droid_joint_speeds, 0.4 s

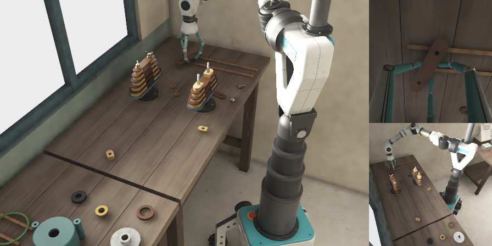R joints 75 106 -103 72 -76 64 24, 236 -755 30, 0 0 -100, -48 88 0, 50, tips 0 -34 200, 26 16 199, -26 16 199. Torso joints 370. Base. Camera 546 1008 1051, -12 -77 -63, -98 17 -3

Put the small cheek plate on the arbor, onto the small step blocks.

[0.05, 0.26, 0.38, 0.56, -0.29, 0.36, 0.23, 0.80, 0.000, 0.000, 0.000, 0.000, 0.000, 0.000, 0.000, 0.000, 0.000, -0.001, 0.000, 0.000, 0.000]
